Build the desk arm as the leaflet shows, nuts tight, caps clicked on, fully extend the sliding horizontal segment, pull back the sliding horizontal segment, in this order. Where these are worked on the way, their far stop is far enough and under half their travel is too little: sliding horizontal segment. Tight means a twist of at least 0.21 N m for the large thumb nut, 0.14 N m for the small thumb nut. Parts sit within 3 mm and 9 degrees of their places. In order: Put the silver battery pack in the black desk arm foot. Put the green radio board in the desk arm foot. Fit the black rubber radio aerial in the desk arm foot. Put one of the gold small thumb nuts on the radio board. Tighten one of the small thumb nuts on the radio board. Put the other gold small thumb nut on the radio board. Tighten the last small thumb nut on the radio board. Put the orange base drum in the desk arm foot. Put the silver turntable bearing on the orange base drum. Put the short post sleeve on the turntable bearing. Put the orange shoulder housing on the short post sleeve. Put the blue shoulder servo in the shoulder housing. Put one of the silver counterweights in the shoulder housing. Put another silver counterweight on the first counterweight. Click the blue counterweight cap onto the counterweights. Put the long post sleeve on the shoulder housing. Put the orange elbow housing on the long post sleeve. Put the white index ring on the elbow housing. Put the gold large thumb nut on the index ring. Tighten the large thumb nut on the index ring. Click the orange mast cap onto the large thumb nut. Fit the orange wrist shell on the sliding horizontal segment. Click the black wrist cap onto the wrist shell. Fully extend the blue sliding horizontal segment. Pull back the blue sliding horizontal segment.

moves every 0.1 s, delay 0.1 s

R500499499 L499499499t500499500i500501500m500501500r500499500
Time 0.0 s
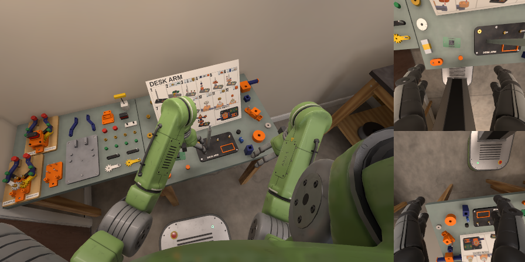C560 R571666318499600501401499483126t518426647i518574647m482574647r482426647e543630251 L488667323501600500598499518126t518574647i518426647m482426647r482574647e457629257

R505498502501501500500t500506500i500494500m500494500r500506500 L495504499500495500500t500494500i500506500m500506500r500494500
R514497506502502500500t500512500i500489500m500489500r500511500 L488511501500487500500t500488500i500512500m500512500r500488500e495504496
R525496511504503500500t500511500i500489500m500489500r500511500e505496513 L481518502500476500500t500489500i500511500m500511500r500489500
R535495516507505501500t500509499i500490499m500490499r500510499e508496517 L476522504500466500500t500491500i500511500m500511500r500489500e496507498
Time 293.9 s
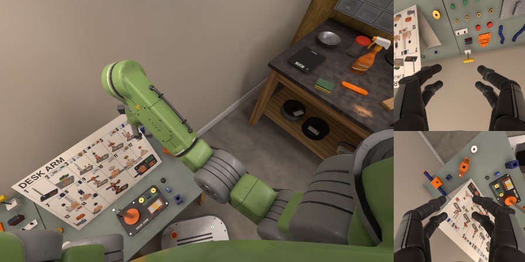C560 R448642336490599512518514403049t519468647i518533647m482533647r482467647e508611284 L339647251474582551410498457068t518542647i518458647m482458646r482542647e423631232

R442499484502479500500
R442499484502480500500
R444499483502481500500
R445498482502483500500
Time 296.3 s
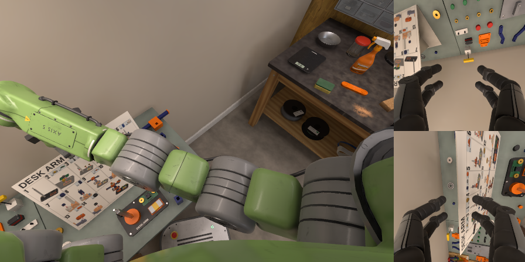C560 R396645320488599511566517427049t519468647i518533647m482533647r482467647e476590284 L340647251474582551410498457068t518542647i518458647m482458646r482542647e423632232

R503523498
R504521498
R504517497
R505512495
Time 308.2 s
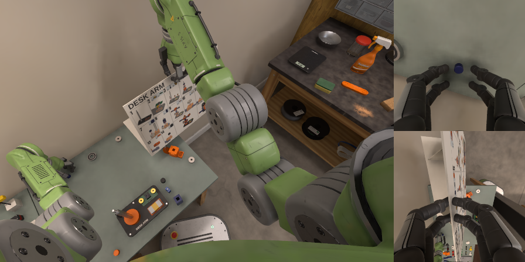C560 R483620371499600498567499426000t518481643i518493639m482494640r482482643e519581306 L349713314487599505456499410040t518528646i518472646m482472647r482528647e417634263

Li500499500
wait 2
L501499500t500495500i500505500m500506500r500494500
L501499501t500490500i500511500m500511500r500488500
Lt500489500i500511500m500512500r500487500
Lt500489500i500512500m500512499r500488499
Li500510500m500506499r500494499
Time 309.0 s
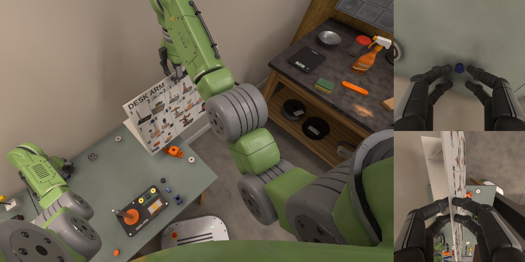C560 R483620371499600498567499426000t518481643i518493639m482494640r482482643e519581306 L349713315487599505456499410020t518518646i518481646m482483647r482516647e417634263

Li500505500m500505500r500496500
Lt500497499i500505498m500504499r500496499
Lt500492496i500513494m500511495r500488495
Lt500486493i500520490m500517491r500482490
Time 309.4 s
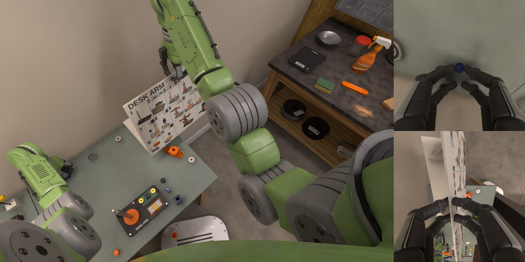C560 R483620371499600498567499426000t518481643i518493639m482494640r482482643e519581306 L349713315487599505456499410013t518514647i518485647m482490646r482510646e417634263

Lm500515492r500484491
Lt500485494i500520491m500514493
Lr500486493
L502498499
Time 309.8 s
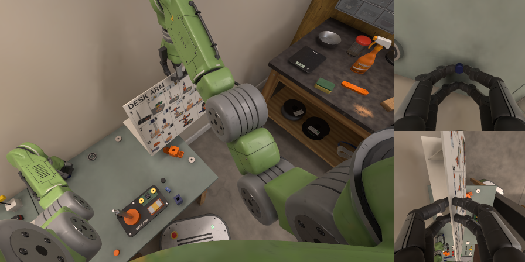C560 R484620371499600498567499426000t518481643i518493639m482494640r482482643e519581306 L349713315487599505456499410011t518513646i518486646m482494643r482505643e417634263

hold
hold
hold
L506488499
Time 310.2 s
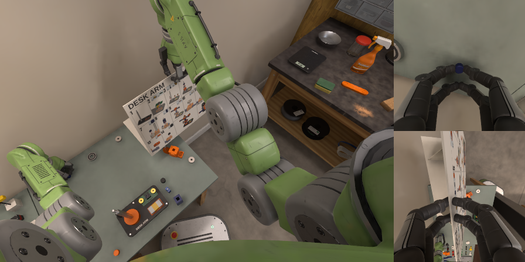C560 R484620371499600498567499426000t518481643i518493639m482494640r482482643e519581306 L349713315487599505456499410011t518513646i518486646m482494643r482505643e417634263

L512478498500501500500
L528474496500503500500
L543477493500506500500
L556482491500508500500
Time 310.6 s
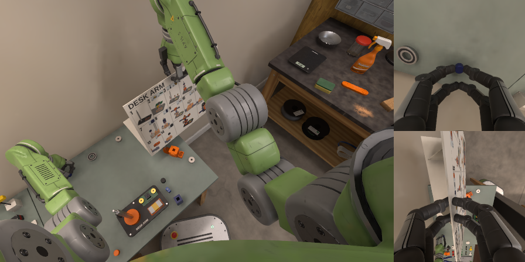C560 R484620371499600498567499426000t518481643i518493639m482494640r482482643e520581306 L359704313487599506452499412011t518513646i518486646m482494643r482505643e426638257

L560486490500509500500
L563489489499510499500
L563490490499512499500
L563490490500513499500
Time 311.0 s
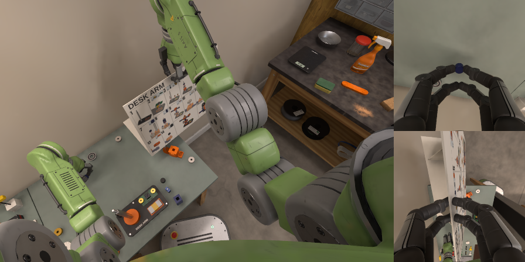C560 R483620371499600498567499426000t518481643i518493639m482494640r482482643e519581306 L383699310487599507440498420011t518513646i518486646m482494643r482505643e442642246

Ri499477482 L563490490500513499500
L563489490500514499500
L560489491500514499500
L551492493500512499500
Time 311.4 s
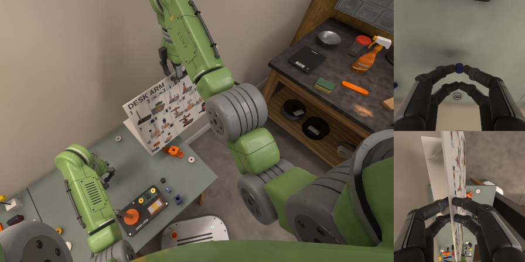C560 R483620371499600498567499426000t518481643i518493639m482494640r482482643e519581306 L408695307489599510426498432011t518513646i518486646m482494643r482505643e452641232

L540495496500509499500
L534498497500508499500
L534499496500508499500
L544500498500511499500
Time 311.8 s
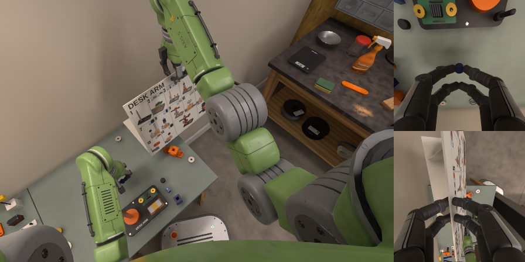C560 R483620372499600498567499426000t518481643i518493639m482494640r482482643e519581306 L423693306490599511419498442011t518513646i518486646m482494643r482505643e453640225

L555502501500513499500
L560505505500515499500
L561507508500515499500
L561509509500514499500
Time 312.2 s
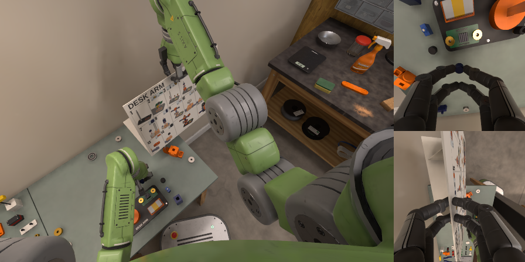C560 R483620372499600498567499426000t518481643i518493639m482494640r482482643e519581307 L447695308492599512409498459011t518513646i518486646m482494643r482505643e448641223

L561511509500514499500
L562511510501514499500
L560510510501512499500
L550508508500510498500
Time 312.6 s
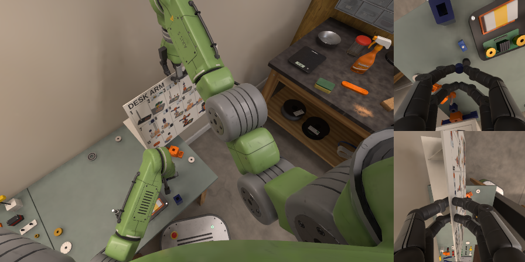C560 R483620372499600498567499426000t518481643i518493639m482494640r482482643e519581306 L471700312494599514403497476011t518513646i518486646m482494643r482505643e446642231

L539507506500507498500
L532506505500506499500
L533506505500505499500
L540506506500506499500
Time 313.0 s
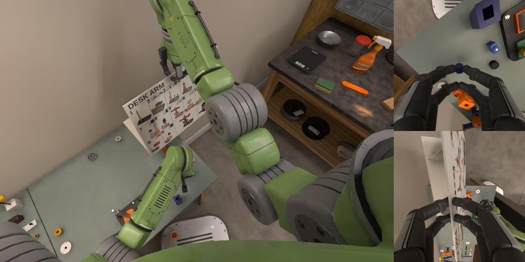C560 R483620372499600498567499426000t518481643i518493639m482494640r482482643e519581306 L486703315496599514401498485011t518513646i518486646m482494643r482505643e450643239

L547508507500507499500
L541511506501506499500
L529514503
L515510500500501499500
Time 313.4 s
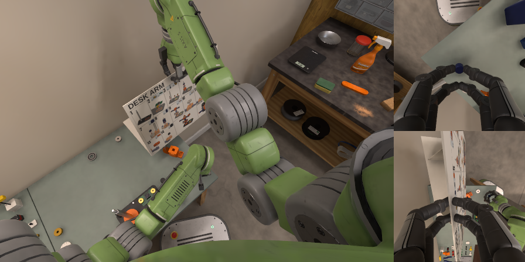C560 R483620371499600498567499426000t518481643i518493639m482494640r482482643e518581306 L502708317497599514400498492011t518513646i518486646m482494643r482505643e456643247

hold
hold
hold
hold
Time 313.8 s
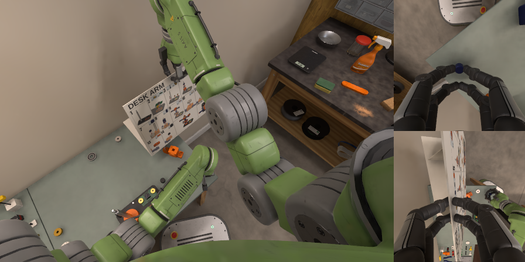C560 R483620371499600498567499426000t518481643i518493639m482494640r482482643e519581306 L503708317498599514400499493011t518513646i518486646m482494643r482505643e457643247

hold
hold
hold
hold
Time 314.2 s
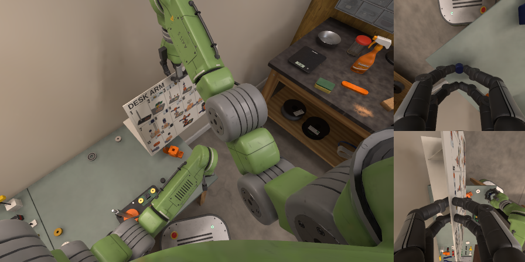C560 R483620371499600498567499426000t518481643i518493639m482494640r482482643e519581306 L503708317498599514400499493011t518513646i518486646m482494643r482505643e457643247

L499500499
hold
L499500499
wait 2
Ri499477482m499473477r499534480 L500500499
L500502499
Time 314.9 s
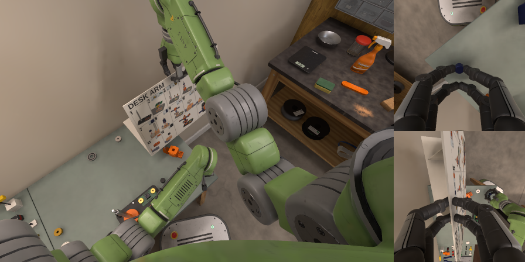C560 R483620371499600498567499426000t518481643i518493639m482494640r482482643e519581306 L503709317498599514400499493011t518513646i518486646m482494643r482505643e457643247

L501505499499500501500
L501506499
L501505500
L500506499
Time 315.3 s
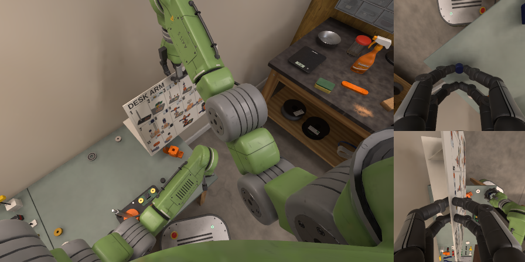C560 R483620371499600498567499426000t518481643i518493639m482494640r482482643e519581306 L503711318497599513400498493011t518513646i518486646m482494643r482505643e457643248

L500506499499500500500
L500506499
L500504499
L500499499t500485493i500519493
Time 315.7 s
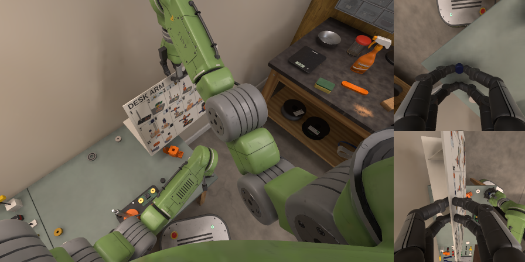C560 R483620372499600498567499426000t518481643i518493639m482494640r482482643e519581306 L503713318497599512400498493011t518513646i518486646m482494643r482505643e458643249

hold
hold
hold
L500500499
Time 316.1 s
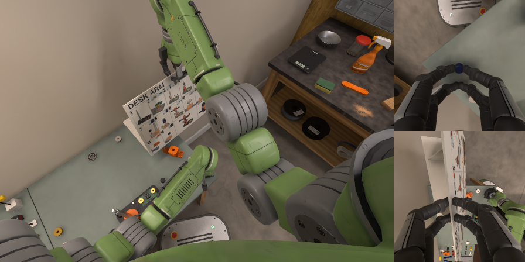C560 R483620372499600498567499426000t518481643i518493639m482494640r482482643e519581306 L503713317497599512400498493011t518513646i518486646m482494643r482505643e458643249

Li500520491
Lt500487495i500517493m500512495r500488495
Lt500495498i500507498m500505498r500495498
Lt500501500i500499500m500499500r500500499
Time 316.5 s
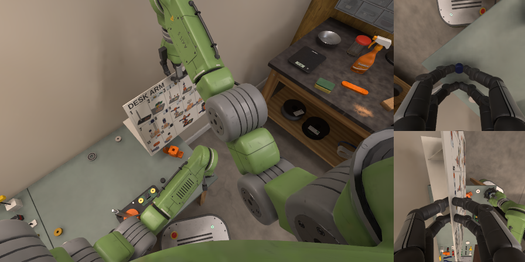C560 R483620372499600498567499426000t518481643i518493639m482494640r482482643e519581306 L503713318497599512400498493012t518513646i518486647m482494644r482505644e458643249

L500499499r500501500
Lt500501499i500498500m500499499r500501499
Lt500501500i500498500m500498500r500502500
L501498499t500504500i500496500m500495500r500505500
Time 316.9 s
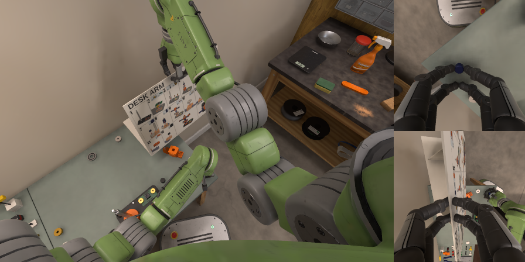C560 R483620371499600498567499426000t518481643i518493639m482494640r482482643e519581306 L503713317497599512400498493016t518516646i518483647m482492643r482507644e458643249

L500493492500501500500t500510500i500489500m500487502r500514502
L497487482t500514500i500486500m500481502r500520502
L491481472500501498500i500490500m500484502r500517502
L485476468499500497500m500490501
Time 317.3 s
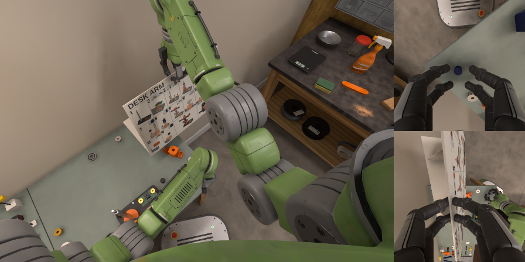C560 R483620371499600498567499426000t518481643i518493639m482494640r482482643e518581306 L502708311498599512400499494042t518529646i518471647m482475646r482525646e454643243

L473476473499498497500m500495501r500505501
L463478483500495497500
L463484493501495497500
L470490500501495498500
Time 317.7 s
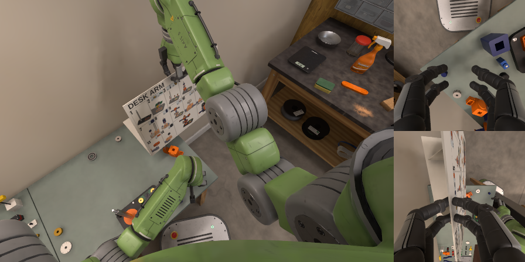C560 R483620372499600498567499426000t518481643i518493639m482494640r482482643e519581307 L490699304503599513401504489045t518530646i518470647m482470647r482530647e445643232

L475493503500496499500
Ri499477483m499474478r499534481 L476493504500496499500
Ri499477483m499474478r499534481 L476493504501496499500
Ri499477482m499474477r499534480 L477493504501496499500
